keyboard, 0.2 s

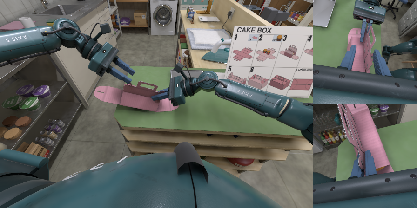R -5 372 362, -87 47 12, 11 -5 99, 5. L -96 277 373, 77 64 -10, -13 1 -99, 39. Base. Head 12 49. Camera 1328, 0 76 65, 100 0 0

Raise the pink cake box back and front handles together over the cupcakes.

R> a2 r2 x5 L> r3
